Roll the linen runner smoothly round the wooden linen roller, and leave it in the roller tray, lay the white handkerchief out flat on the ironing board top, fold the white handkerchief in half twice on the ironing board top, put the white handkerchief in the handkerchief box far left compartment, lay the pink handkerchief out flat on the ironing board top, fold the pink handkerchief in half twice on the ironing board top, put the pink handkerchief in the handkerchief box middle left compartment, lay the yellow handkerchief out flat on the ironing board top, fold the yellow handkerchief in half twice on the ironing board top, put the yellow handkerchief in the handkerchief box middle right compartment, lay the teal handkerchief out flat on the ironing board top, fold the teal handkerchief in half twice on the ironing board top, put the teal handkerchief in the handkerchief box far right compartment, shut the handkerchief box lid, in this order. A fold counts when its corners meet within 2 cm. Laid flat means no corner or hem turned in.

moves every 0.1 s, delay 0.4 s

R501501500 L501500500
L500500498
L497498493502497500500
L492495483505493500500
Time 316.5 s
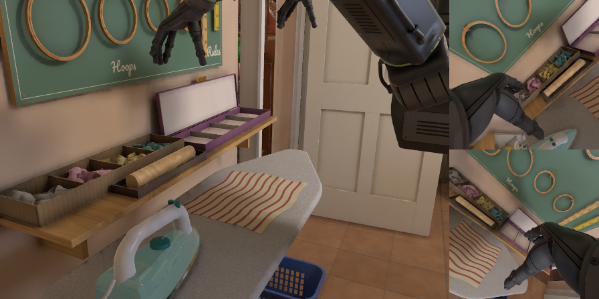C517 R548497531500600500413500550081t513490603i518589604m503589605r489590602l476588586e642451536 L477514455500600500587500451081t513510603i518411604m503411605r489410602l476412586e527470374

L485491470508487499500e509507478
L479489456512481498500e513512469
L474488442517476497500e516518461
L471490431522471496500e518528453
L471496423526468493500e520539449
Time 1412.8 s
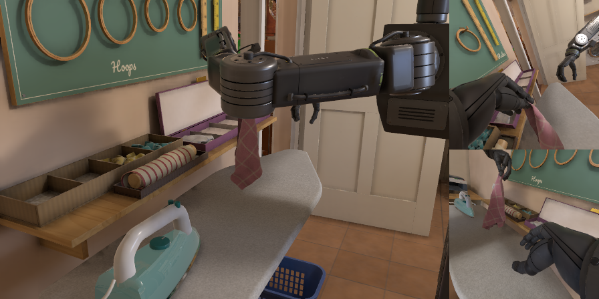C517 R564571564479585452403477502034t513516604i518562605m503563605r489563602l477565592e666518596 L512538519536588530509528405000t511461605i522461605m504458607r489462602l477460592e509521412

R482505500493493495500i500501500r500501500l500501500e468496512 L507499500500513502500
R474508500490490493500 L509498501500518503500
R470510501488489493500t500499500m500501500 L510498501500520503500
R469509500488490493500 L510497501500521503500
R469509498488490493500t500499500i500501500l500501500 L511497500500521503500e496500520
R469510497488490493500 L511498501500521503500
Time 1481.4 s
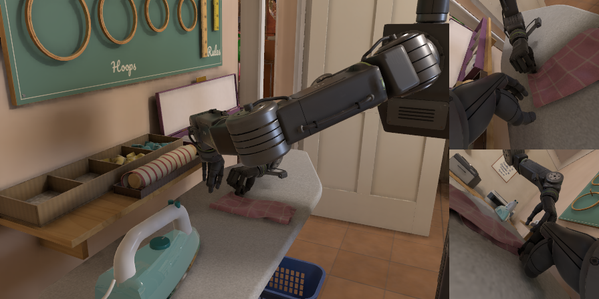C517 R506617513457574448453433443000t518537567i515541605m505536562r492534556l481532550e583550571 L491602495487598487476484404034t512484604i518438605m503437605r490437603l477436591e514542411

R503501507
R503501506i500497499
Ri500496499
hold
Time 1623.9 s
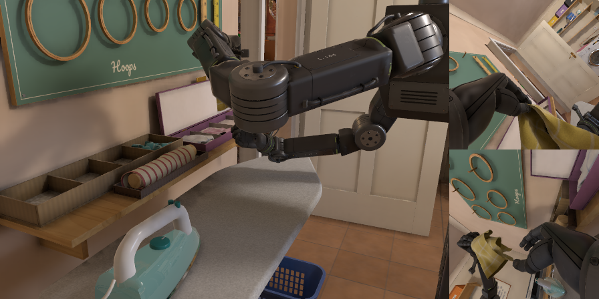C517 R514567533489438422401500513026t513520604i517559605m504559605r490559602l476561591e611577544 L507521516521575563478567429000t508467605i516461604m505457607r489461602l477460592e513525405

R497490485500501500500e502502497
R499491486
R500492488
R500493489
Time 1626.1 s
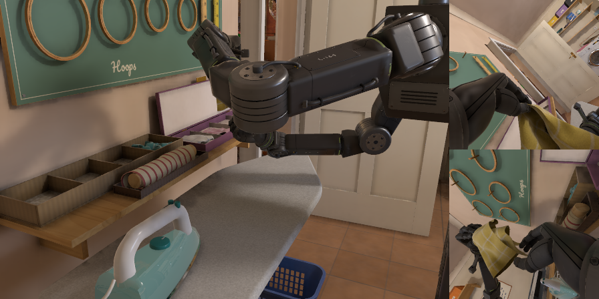C517 R511559520489438422401500514018t513525604i517555605m504556605r490555602l477557591e612579540 L507521516521575563478567429000t508467605i516461604m505457607r489461602l477460592e513525406

Rt500501500i500498500m500499500l500496500
Rt501509497i500494498m500497498
R502500499t500504500i500494500m500494500r500496500l500496500
Rt499502501m500495500r500495500l500496500
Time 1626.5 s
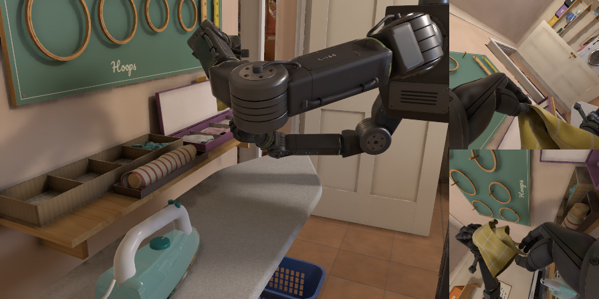C517 R511559520489438422401500514014t513527604i518554605m503554605r490554602l477556591e612579540 L507521516521575563478567429000t508467605i516461604m505457607r489461602l477460592e513525406

R502501499t499499502i500496501m500496501l500495500
Rt500503501i500494499m500495500r500495500l500495500
Rt500505500i500493498m500495500r500495500l500495500
Rt500506500i500494498m500494500r500495500l500495500
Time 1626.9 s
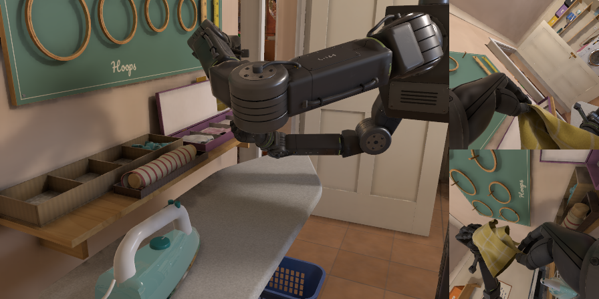C517 R511559520489438422401500514003t513533603i518547605m503549605r490550602l477551591e612579540 L507521516521575563478567429000t508467605i516461604m505457607r489461602l477460592e513525406

Rt500508499m500494499r500495500l500495500
Rt501509498i499497499m500498499
Rt502517494i498492497m500496497r500497500
Rt503526490i498487494m501493496
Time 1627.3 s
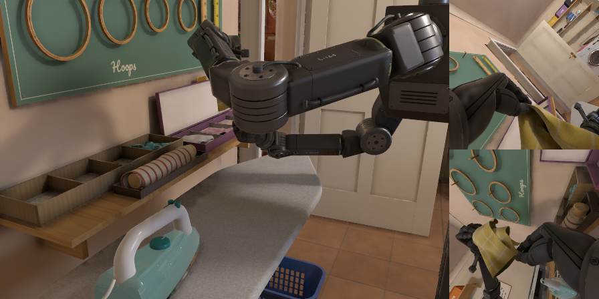C517 R512559520489438422401500514000t513532605i518543606m503544606r490544602l476545592e613579540 L507521516521575563478567429000t508467605i516461604m505457607r489461602l477460592e513525406

Rt503527489i498485493m501492496
hold
hold
Ri497486494
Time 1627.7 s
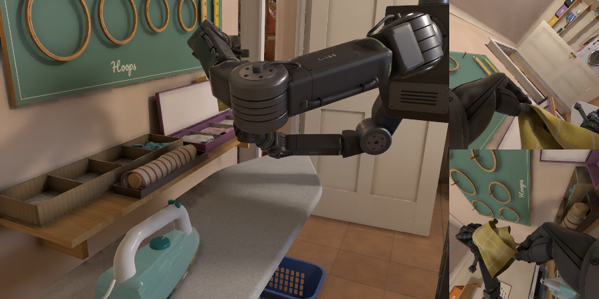C517 R512559520489438422401500514000t512534606i518543606m503542606r490539602l476540592e613579540 L507521516521575563478567429000t508467605i516461604m505457607r489461602l477460592e513525406

hold
hold
Rt503523490m501492497
hold
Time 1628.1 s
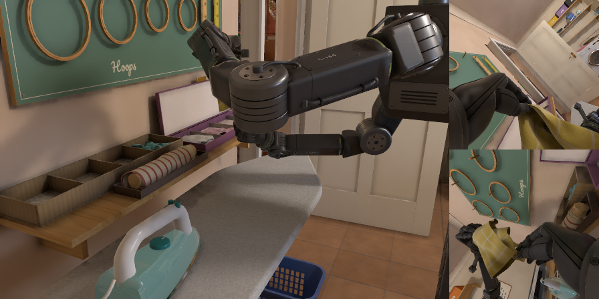C517 R512559520489438422401500514000t513539605i520542605m503541606r490538602l476540592e613579540 L507521516521575563478567429000t508467605i516461604m505457607r489461602l477460592e513525406

Rm502492496
hold
hold
hold
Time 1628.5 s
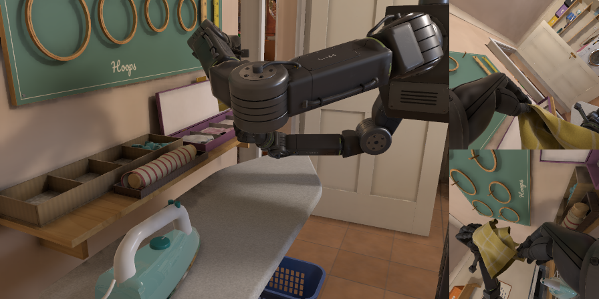C517 R512559520489438422401500514000t512539605i518542606m502541606r490538602l476540592e613579540 L507521516521575563478567429000t508467605i516461604m505457607r489461602l477460592e513525406

hold
R504496503506500499500 L500500496499498500500
R506492507512501498500 L498500492499496499500
R508487510518502497500 L497501488498493498500
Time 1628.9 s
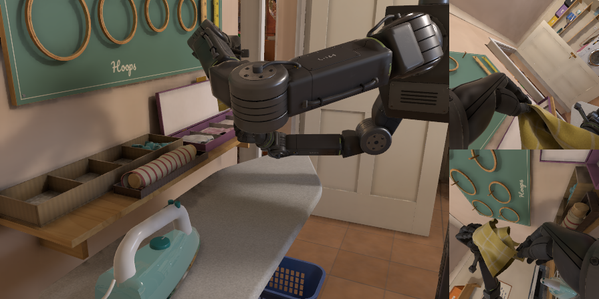C517 R512559520489438422401500514000t513539605i519542606m504541606r490538602l476540592e613579540 L507521516521575563478567429000t508467605i516461604m505457607r489461602l477460592e513525406

R509485511520502497500 L496502487497492498500
R509484511521502497500 L496504486497492498500
R508485510521502497500 L496504486497492498500
R508484510521503497500 L496505486497493498500
R507484508521503497500 L496505487497493498500
